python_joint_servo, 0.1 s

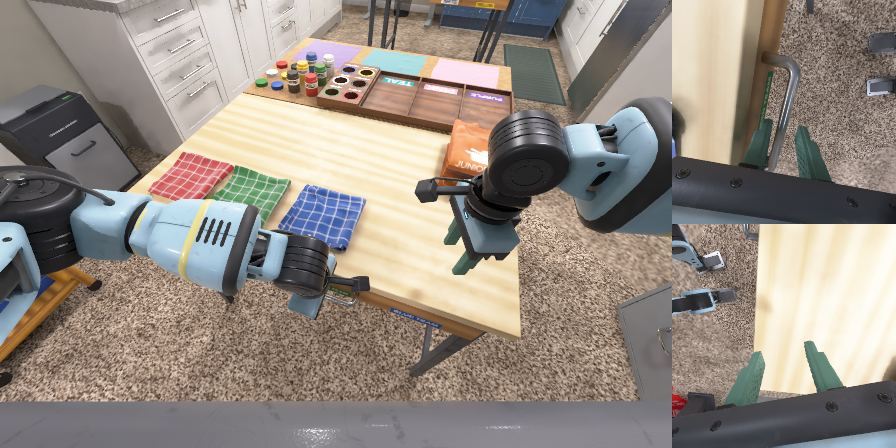R joints 119 49 -94 120 87 -86 -19, 438 -204 874, 0 0 -100, 100 0 0, 48. L joints 108 20 -110 110 59 -69 -11, 426 33 724, 20 -7 -98, -92 34 -21, 28. Torso joints 376. Base. Head 0 53. Camera 200 0 1269, 60 0 -80, 0 -100 0
right.servo_j([2.069, 0.859, -1.635, 2.098, 1.527, -1.510, -0.328])
right.gripper.move(0.048)
left.servo_j([1.886, 0.344, -1.924, 1.921, 1.021, -1.204, -0.191])
left.gripper.move(0.028)
torso.move(0.376)
base.move(0.000, 0.000, 0.000)
head.move(0.000, 0.921)

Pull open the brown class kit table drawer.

left.servo_j([1.856, 0.330, -1.935, 1.876, 0.997, -1.180, -0.204])
